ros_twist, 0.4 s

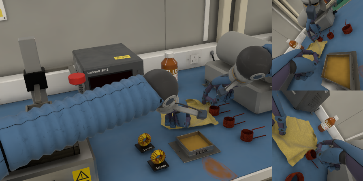R 782 -218 9, 8 -13 -99, 100 5 8, 0, tips 35 90 107, 30 117 142, 6 31 68, -9 29 61. L 717 -21 6, 6 -6 -100, -74 67 -9, 0, tips 34 -90 106, 29 -118 142, 6 -31 68, -9 -28 61. Camera 144 291 463, 86 -29 -43, -35 -94 -5

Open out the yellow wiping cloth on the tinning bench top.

right_twist: {linear: {x: 0.025, y: -0.016, z: 0.001}, angular: {x: -0.04, y: 0.00, z: -0.07}}
right_gripper: {position: 0.000}
right_thumb: {thumb_x: 0.000, thumb_y: 0.000, thumb_z: 0.000}
right_index: {index_x: 0.000, index_y: 0.000, index_z: 0.000}
right_middle: {middle_x: 0.000, middle_y: 0.000, middle_z: 0.000}
right_ring: {ring_x: 0.000, ring_y: 0.000, ring_z: 0.000}
left_twist: {linear: {x: 0.000, y: 0.000, z: 0.000}, angular: {x: 0.00, y: 0.00, z: 0.00}}
left_gripper: {position: 0.000}
left_thumb: {thumb_x: 0.000, thumb_y: 0.000, thumb_z: 0.000}
left_index: {index_x: 0.000, index_y: 0.000, index_z: 0.000}
left_middle: {middle_x: 0.000, middle_y: 0.000, middle_z: 0.000}
left_ring: {ring_x: 0.000, ring_y: 0.000, ring_z: 0.000}
